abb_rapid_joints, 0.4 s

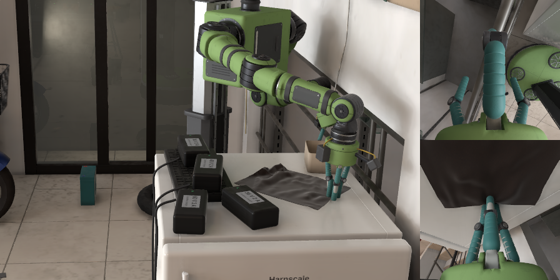R joints 82 33 -91 36 -90 85 -30, 598 -365 862, -6 0 -100, -54 84 3, 11. L joints -31 11 -5 144 1 -84 12, 316 214 777, 48 0 -88, 0 -100 0, 102. Torso joints 711. Camera 1345 -1821 1513, -59 75 -31, 78 63 3
T_ROB_R: MoveAbsJ [82.0,32.7,-90.8,36.0,-89.7,85.2,-29.5], vmax, fine, tool0;
T_ROB_R: g_MoveTo 11.4;
T_ROB_L: MoveAbsJ [-30.6,10.8,-4.7,143.8,1.4,-84.0,11.6], vmax, fine, tool0;
T_ROB_L: g_MoveTo 102.0;
Set_torso [711.4];

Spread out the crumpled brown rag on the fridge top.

T_ROB_R: MoveAbsJ [81.5,31.5,-90.9,33.4,-89.7,85.2,-30.8], vmax, fine, tool0;
T_ROB_R: g_MoveTo 6.5;
T_ROB_L: MoveAbsJ [-30.3,10.7,-4.9,143.7,1.3,-84.3,11.6], vmax, fine, tool0;
